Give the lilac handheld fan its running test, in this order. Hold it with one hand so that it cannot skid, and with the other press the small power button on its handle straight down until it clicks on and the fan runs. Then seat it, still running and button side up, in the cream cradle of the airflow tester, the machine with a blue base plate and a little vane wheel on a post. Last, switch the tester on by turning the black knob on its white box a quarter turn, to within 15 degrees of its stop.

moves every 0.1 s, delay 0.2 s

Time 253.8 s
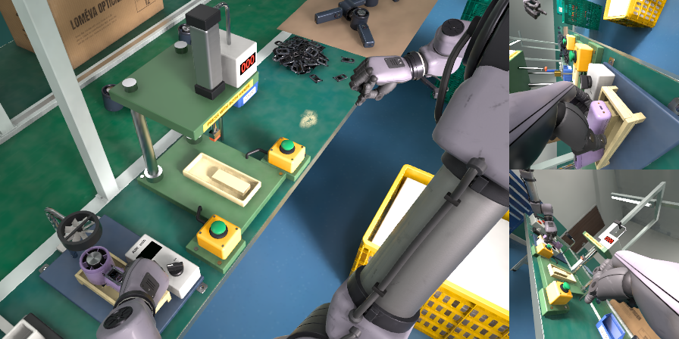C549 R561661447439579499424441473000t530574564i519532618m505544574r489540566l473538560e673612416 L443691341439571534446494416034t515479624i523430625m505429625r488457556l472460550e522615285

L505479497500494495500t500508500i501492500m500492500r500501505l500501504
Rt492471516 L508473498499490492500t500505500m500494500r500503506l501503505
Rt493471516 L512474501499488490500t500502500m500497500r500502506l501502506
Rt493473515 L513480506500486489500t500499500r500501505l500501505
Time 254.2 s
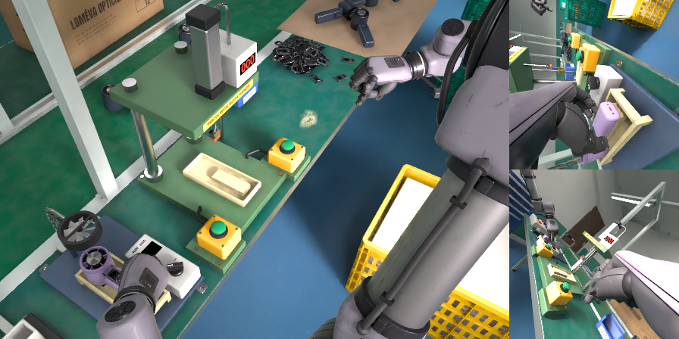C549 R561661447439579499424441473000t530574564i519532618m505544574r489540566l473538560e673612416 L444685340440574530451496413047t515485624i523423625m505423625r488458559l473461553e524614281

Rt494473516 L513487509500485489500
Rt492471516 L512493511500485489500r500500502l500500502
Rt493473515 L512496512500484488500l500500501
L513497512500484488500r500500501
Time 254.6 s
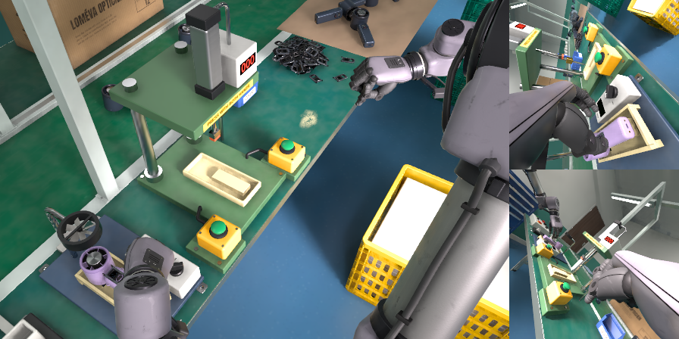C549 R561661447439579499424441473000t530574564i519532618m505544574r489540566l473538560e673612416 L450679342447583517469500405048t515485624i523422625m505422625r489460565l473463558e527611272

Rt492471516 L513497513499485488500
Rt493471516 L513497513499485488500
Rt493473515 L512497513500485488500
Rt494473516 L512498511500485488500
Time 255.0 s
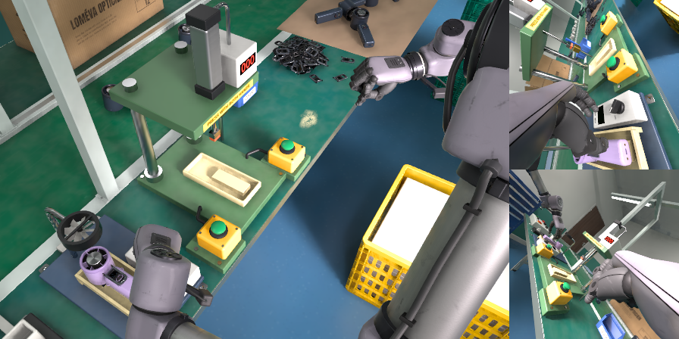C549 R561661447439579499424441473000t530574564i519532618m505544574r489540566l473538560e673612416 L456677348461592504495502400048t515485624i523422625m505422625r489460566l473463559e528611272

Rt492471516 L512500511499485488500
Rt493473515 L509507510499487490500
L506516508500491493500
Rt492471516 L505516504500495496500
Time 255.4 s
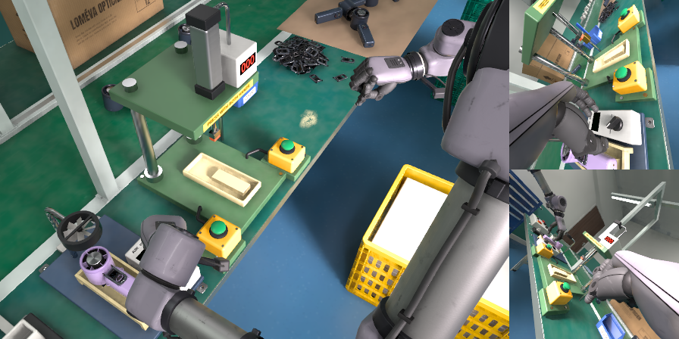C549 R561661447439579499424441473000t530574564i519532618m505544574r489540566l473538560e673612416 L461678351474597497514501401048t515485624i523422625m505422625r489460566l473463559e528612274

Rt493471516 L502508501500498498500
Rt493473515
Rt494473516
Rt492471516
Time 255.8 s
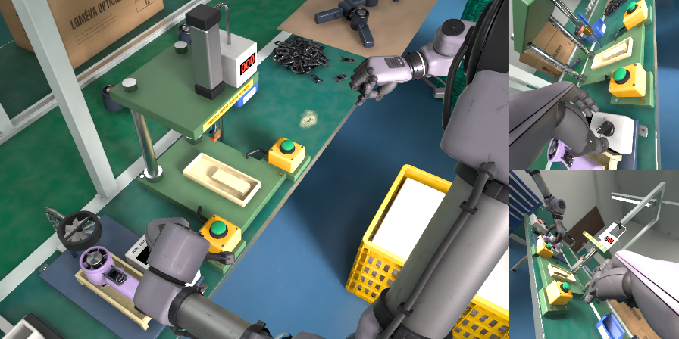C549 R561661447439579499424441473000t530574564i519532618m505544574r489540566l473538560e673612416 L462683353480598496520500402048t515485624i523422625m505422625r489460566l473463559e529615278

Rt493473515 L501501500t500497500i500503500m500503500
L500505500t500495500i500505500m500505500
Rt492471516 L500508500t500495500
Rt493471516 L500509500t500495500i500505500m500505500
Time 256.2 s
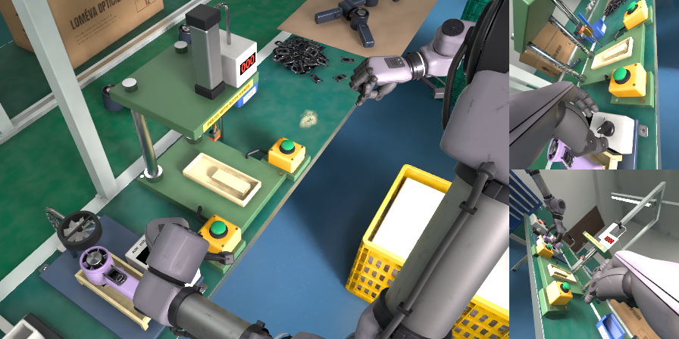C549 R561661447439579499424441473000t530574564i519532618m505544574r489540566l473538560e673612416 L463683353480598496520500402044t515483624i523424625m505424625r489460566l473463559e530615278

Rt493473515 L500508500t500496500i500505500m500505500
Rt494473516 L500506500t500496500m500505500
Rt492471516 L500505500t500496500i500504500m500505500
Rt493473515 L500504500t500496500i500504500m500505500
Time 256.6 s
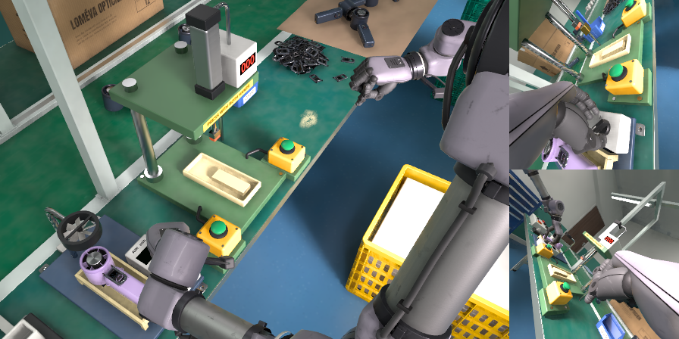C549 R561661447439579499424441473000t530574565i519532618m505544574r489540566l473538560e673612416 L463687353480598496520500402032t515478625i523430625m505430625r489460566l473463559e530616280

L500503500t500495500i500504500m500505500
Rt492471516 L500502500t500495500i500504500m500505500
Rt493471516 Lt500495500i500504500m500505500
Rt493473515 L500501500t500495500i500505500m500505500
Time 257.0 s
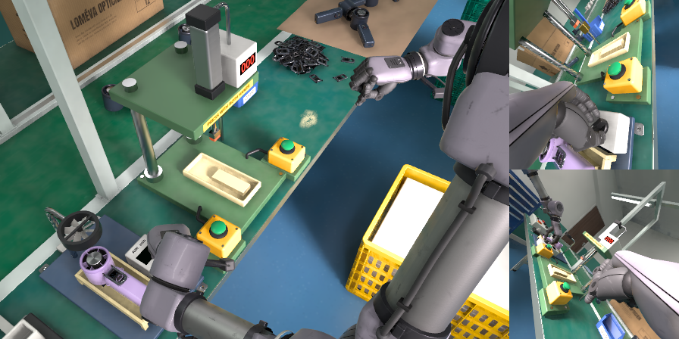C549 R561661447439579499424441473000t530574564i519532618m505544574r489540566l473538560e673612416 L463688353480598496520500402023t515473625i522434625m505436625r489460566l473463559e531616280

Rt494473516 L500501500500501500500t500495500i500505500m500505500
Rt492471516 L500501500500503500500t500495500i500505500m500505500
Rt493473515 L500501500500508500500t500495500i500505500m500505500
L500501499500514500500t500495500i500505500m500505500
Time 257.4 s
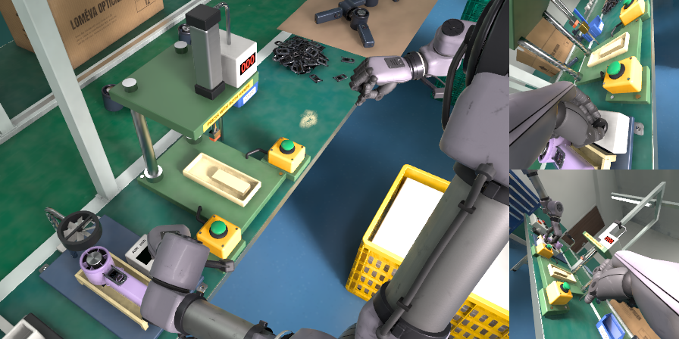C549 R561661447439579499424441473000t530574565i519532618m505544574r489540566l473538560e673612416 L463688353480598496519500402010t515466625i522440625m505443625r489460566l473463559e530617281

Rt492471516 L500501498500521500500t500499500i499506500m500501500
Rt493471516 L500501497500527500500i499506499
Rt493473515 L499502497500531500500t500489497i500505498m500505498r500500499
Rt494473516 L499502496499535500500t500487496m500505498r500500498l500499498
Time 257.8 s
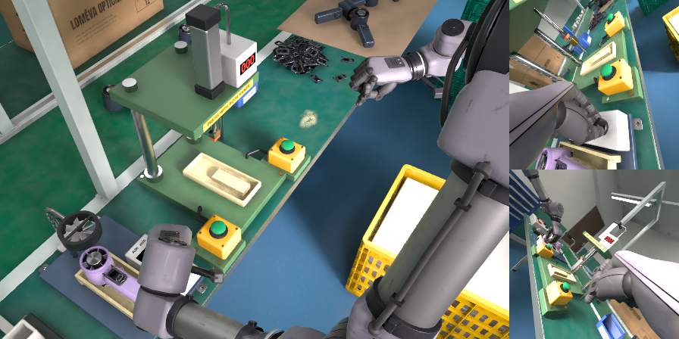C549 R561661447439579499424441473000t530574565i519532618m505544574r489540566l473538560e673612416 L463688353480598502491501400007t516466625i521443626m505445626r489460566l473463559e527616283

Rt492471516 L499502496499538500500t500486496i500506498m500505498r500500497
Rt493473515 L499502497500538500500i499509497m500505498r500500497l500500498
L498502497500538500500t501486496m500506497r500500497l500500498
Rt492471516 L498502498499537500500t501485495i499510496m500507496r500499498
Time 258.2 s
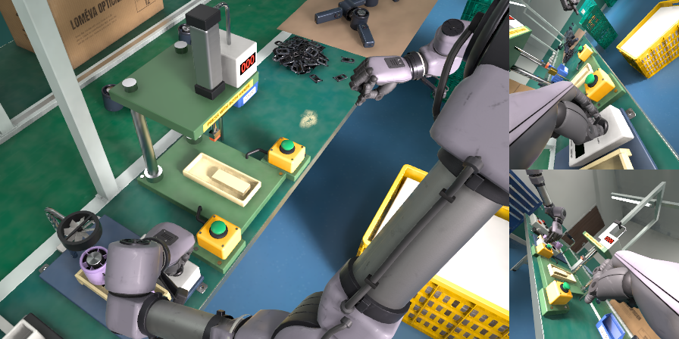C549 R561661447439579499424441473000t530574565i519532618m505544574r489540566l473538560e673612416 L463688353482598511448500415005t515464625i521442626m505446625r489460564l473462557e520615289

Rt493471516 L497502498499537500500
Rt493473515 L497502498499535500500t501483494i499512496m500508496r500499499l500499499
Rt494473516 L497502498499530500500
Rt492471516 L497502499499526500500t502482493i499513495m500510495r500500498l500499498
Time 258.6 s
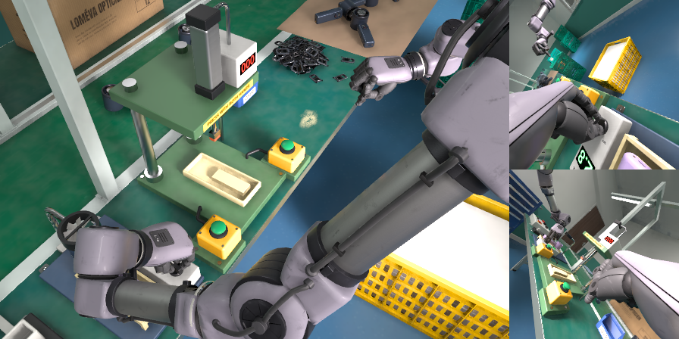C549 R561661447439579499424441473000t530574565i519532618m505544574r489540566l473538560e673612416 L462688352492598519409501458005t515463625i521441626m505446625r488459561l473462556e506611304

Rt493473515 L498502499500521501500t502481493i499514495
L498502499500515501500t502480492
Rt492471516 L498502499499510501500t502479491i499515494m500511494
L498502499499505500500
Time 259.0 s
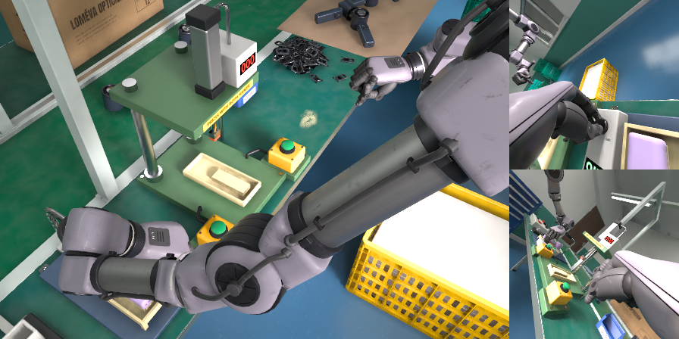C549 R561661447439579499424441473000t530574565i519532618m505544574r489540566l473538560e673612416 L462688352498598521401501487004t515463625i521441626m505446625r488459559l473461554e501608311

Rt493473515 Lt503477491i499516494m500512494r500499499l500500499
Rt494473516 Lt503476490m500513493
Rt492471516 Lt504475490i499517493r500499499
Rt493473515 Lr500500499
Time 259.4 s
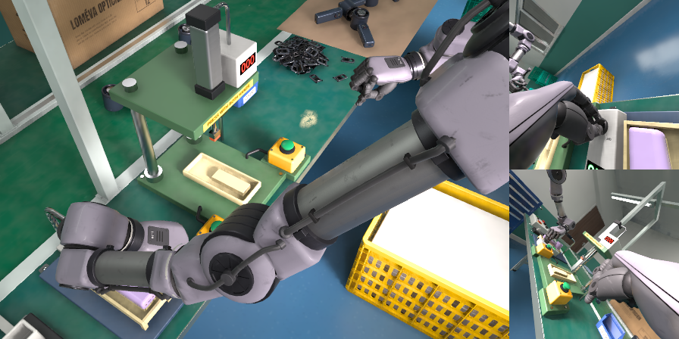C549 R561661447439579499424441473000t530574565i519532618m505544574r489540566l473538560e673612416 L462688352499598521400501492004t515463624i521442626m505446625r488458559l472461553e500607313

Lt502488496i499508497m500507497
Rt492471516 L499501500t500501500i500499500m500500501r500500501
Lm500499500r500500501
Rt493473515 L498500500t500501500i500499500
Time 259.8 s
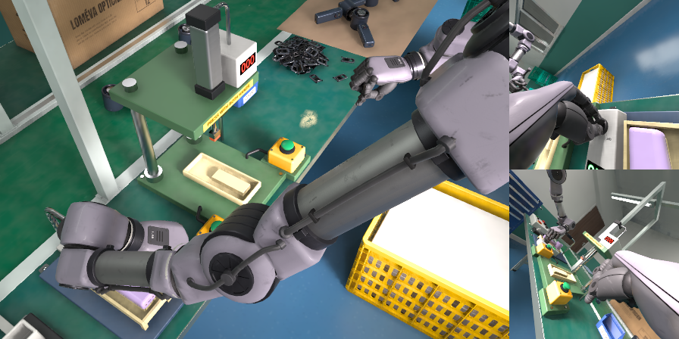C549 R561661447439579499424441473000t530574565i519532618m505544574r489540566l473538560e673612416 L462688352499598521400501492005t515463625i521441626m505445626r488458558l472461553e500607313

Rt494473516 L498499500t500501500i500498500m500500499
Rt492471516 L499498500500500501500t500502500i500498500m500500499
Rt493473515 L500490499t500505500i501495500m500496499l500500501
L500478499t500507500i501493500m500490499r500501504l500501503
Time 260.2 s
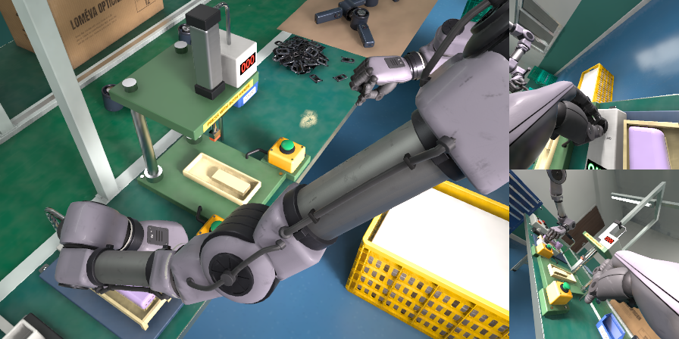C549 R561661447439579499424441473000t530574565i519532618m505544574r489540566l473538560e673612416 L462688352499598521400501492009t515465625i522440626m505443626r488458559l472461553e500607313

Rt492471515 L503472494502495501500t500509500i501492500m500486499r500501505l500501504
Rt493471516 L509473487504488503500t500511500i501491500m500488500r500501505l500501504
Rt493473515 L515480480506484503500t500511500i501491499m500490500r500501504l500501504
Rt494473516 L517486478508483503500t500509499i501492499m500493500
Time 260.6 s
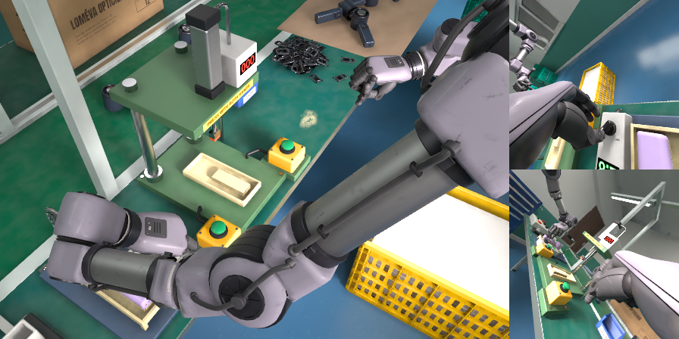C549 R561661447438579499424441473000t530574565i519532618m505544574r489540566l473538560e673612416 L463678350494597523401498484030t515475625i522431626m505429625r489459563l473462557e505610301

Rt492471516 L516490479508482504500t500506500
Rt493473515 L515491480508482504500
L516491479508482504500
Rt492471515 L516491479508482504500
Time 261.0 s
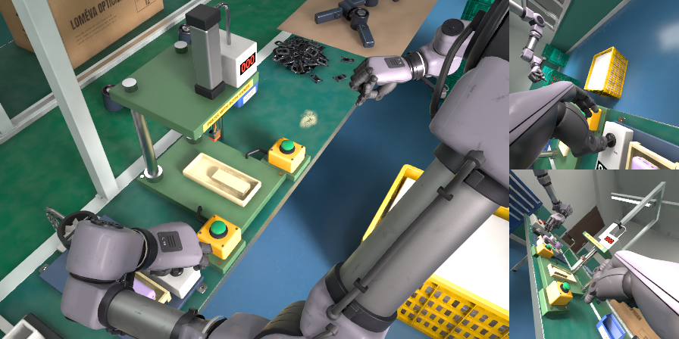C549 R561661447439579499424441473000t530574565i519532618m505544574r489540566l473538560e673612416 L469672342482594529409495460046t515484624i523423625m505423625r489460566l473463559e516609278

Rt493472516 L516491480508482504500
Rt493473515 L516491480508482504500
Rt494473516 L516492480508482504500
Rt492471516 L516492479508482505500
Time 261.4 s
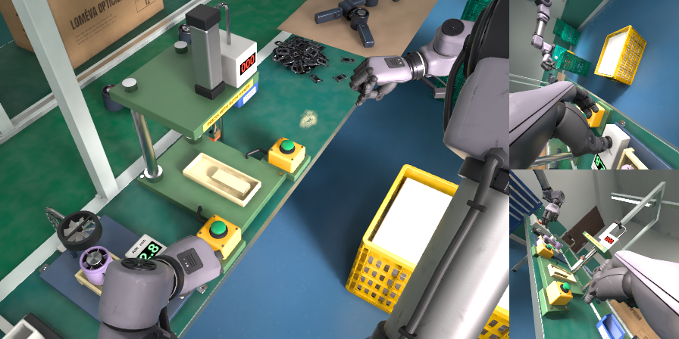C549 R561661447438579499424441473000t530574565i519532618m505544574r489540566l473538560e673612416 L475668334469589533422496438047t515484625i523423625m505423625r489460566l473463559e525598257

Rt493473515 L515492480508482505500
L515491481508482505500
Rt492471515 L511495485505487504500
Rt493472516 L505499491
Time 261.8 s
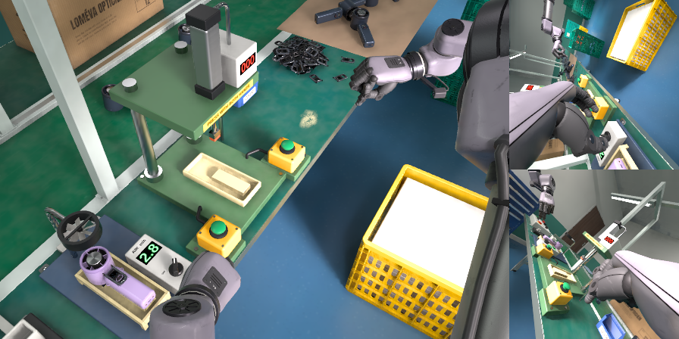C549 R561661447438579499424441473000t530574565i519532618m505544574r489540566l473538560e673612416 L481665327457584533438499421047t515484625i523423625m505423625r489460566l473463559e530586245

Rt493473515 L500500498
Rt494473516
Rt492471516
Rt493473515
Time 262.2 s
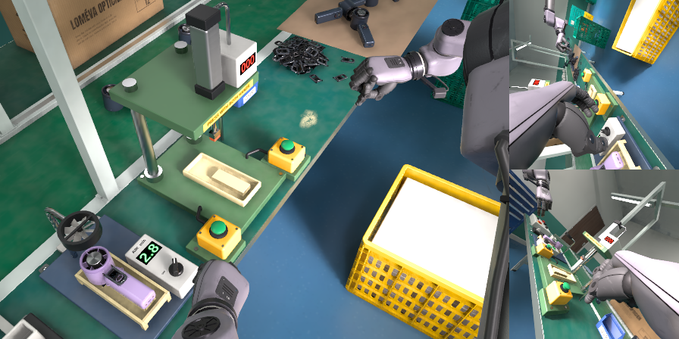C549 R561661447439579499424441473000t530574565i519532618m505544574r489540566l473538560e673612416 L482663324452582531445500417047t515484625i523423625m505423625r489460566l473463559e532578240

hold
Rt492471515
Rt493472516
Rt493473515
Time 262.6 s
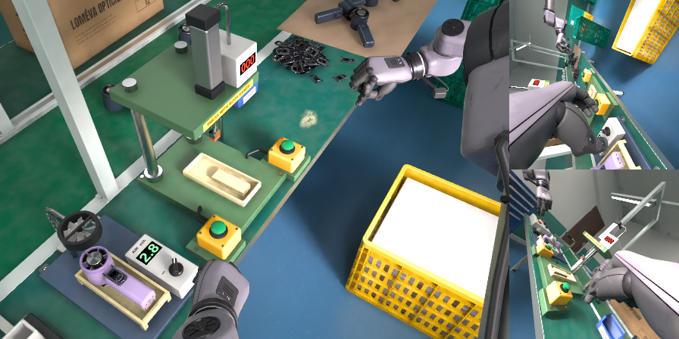C549 R561661447439579499424441473000t530574565i519532618m505544574r489540566l473538560e673612416 L482664324452582531445500417047t515484625i523423625m505423625r489460566l473463559e533579240

Rt494473516
Rt492471516
Rt493473515
hold
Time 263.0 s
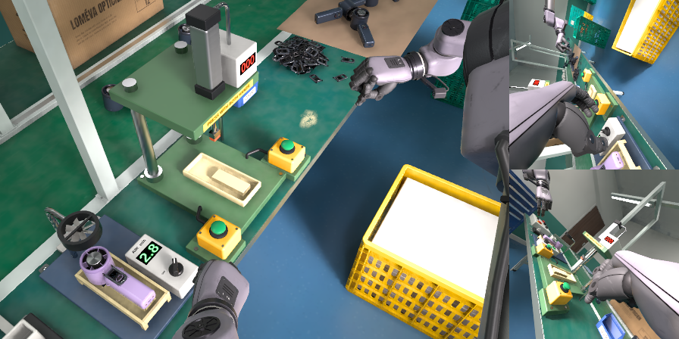C549 R561661447439579499424441473000t530574565i519532618m505544574r489540566l473538560e673612416 L482664324452582531445500417047t515484625i523423625m505423625r489460566l473463559e533579240

Rt492471515
Rt493472516
Rt493473515
Rt494473516
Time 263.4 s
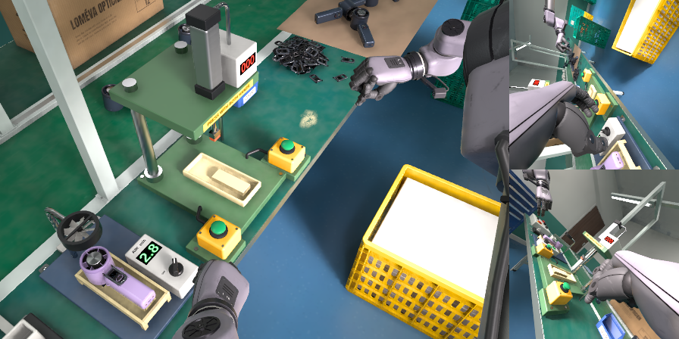C549 R561661447439579499424441473000t530574565i519532618m505544574r489540566l473538560e673612416 L482664324452582531445500417047t515484625i523423625m505423625r489460566l473463559e533579240

Rt492471516
Rt493473515
hold
Rt492471515
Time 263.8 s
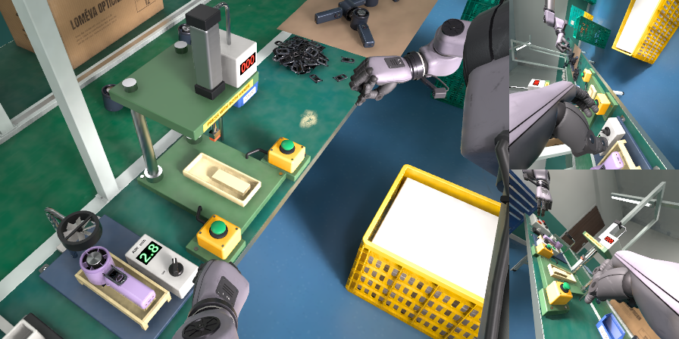C549 R561661447439579499424441473000t530574565i519532618m505544574r489540566l473538560e673612416 L482664324452582531445500417047t515484625i523423625m505423625r489460566l473463559e533579240

Rt493472516
Rt493473515
Rt494473516
Rt492471515
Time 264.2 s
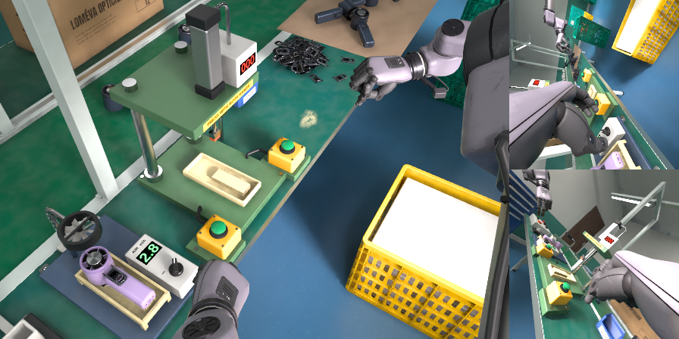C549 R561661447439579499424441473000t530574565i519532618m505544574r489540566l473538560e673612416 L482664324452582531445500417047t515484625i523423625m505423625r489460566l473463559e533579240

Rt493473515
hold
Rt492471515
Rt493472516
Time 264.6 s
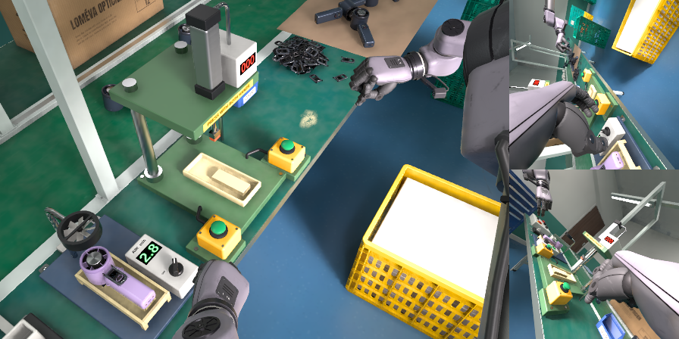C549 R561661447439579499424441473000t530574565i519532618m505544574r489540566l473538560e673612416 L482664324452582531445500417047t515484625i523423625m505423625r489460566l473463559e533579240

Rt493473515
Rt494473516
Rt492471515
Rt493473515
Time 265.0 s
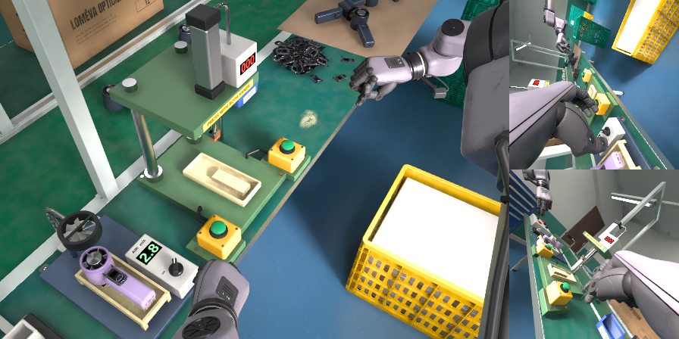C549 R561661447439579499424441473000t530574565i519532618m505544574r489540566l473538560e673612416 L482664324452582531445500417047t515484625i523423625m505423625r489460566l473463559e533579240

hold
Rt492471515
Rt493472516
Rt493473515
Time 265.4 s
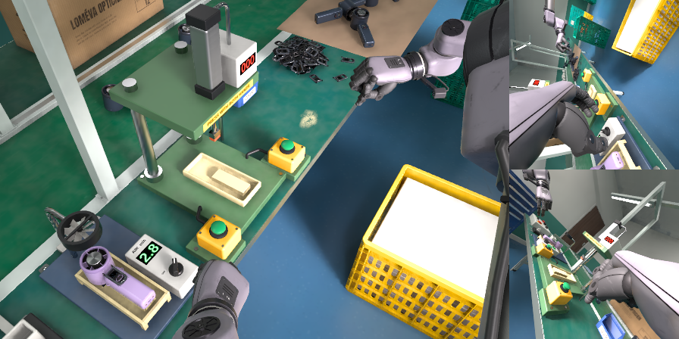C549 R561661447439579499424441473000t530574565i519532618m505544574r489540566l473538560e673612416 L482664324452582531445500417047t515484625i523423625m505423625r489460566l473463559e533579240

Rt494473516
Rt492471515
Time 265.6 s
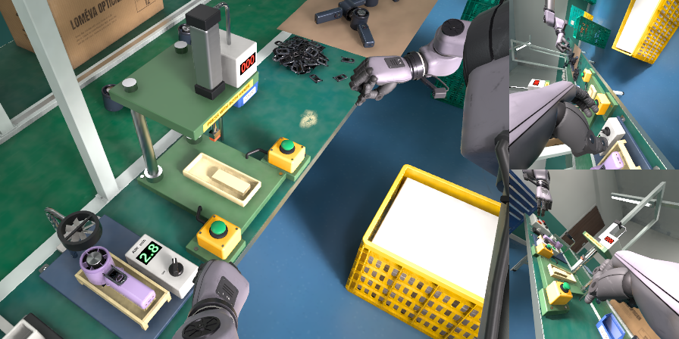C549 R561661447439579499424441473000t530574565i519532618m505544574r489540566l473538560e673612416 L482664324452582531445500417047t515484625i523423625m505423625r489460566l473463559e533579240

Rt493473515
hold
Rt492471515
Rt493472516
Rt493474515
Rt494473516
Rt492471515
Rt493473515
hold
Rt492471515
Rt493472516
Rt493474515
Rt494473516
Rt492471515
Rt493473515
Rt493474515
Rt492471515
Rt493472516
Rt493474515
Rt494473516
Rt492472515
Rt493473515
Rt493474515
Rt492471515
Rt493472516
Rt493474515
Rt494473516
Rt492472515
Rt493473515
Rt493474515
Rt492472515
Rt493472516
Rt493474515
Rt494473516
Rt492472515
Rt493473515
Rt493474515
Rt492472515
Rt493472516
Rt493474515
Rt494473516
Rt492472515
Rt493474515
hold
Rt492472515
Rt493472516
Rt493474515
Rt494473516
Rt492472515
Rt493474515
hold
Rt492472515
hold
Rt493474515
Rt494473516
Rt492472515
Rt493474515
hold
Rt492472515
hold
Rt493474515
Rt494473516
Rt492472515
Rt493474515
hold
Rt492472515
hold
Rt493474515
Rt494473516
Rt492472515
Rt493474515
hold
Rt492472515
hold
Rt493474515
Rt494473516
Rt492472515
Rt493474515
hold
Rt492472515
hold
Rt493474515
Rt494473516
Rt492472515
Rt493474515
hold
Rt492472515
hold
Rt493474515
Rt494473516
Rt492472515
Rt493474515
hold
Rt492472515
hold
Rt493474515
Rt494473516
Rt492472515
Rt493474515
hold
Rt492472515
hold
Rt493474515
Rt494473515
Rt492472515
Rt493474515
hold
Rt492472515
hold
Rt493474515
Rt494473515
Rt492472515
Rt493474515
hold
Rt492472515
hold
Rt493474515
Rt494474515
Rt492472515
Rt493474514
Rt493474515
Rt492472515
hold
Rt493474515
Rt494474515
Rt492472515
Rt493474514
Rt493474515
Rt492472515
hold
Rt493474515
Rt494474515
Rt492472515
Rt493474514
Rt493474515
Rt492472515
done
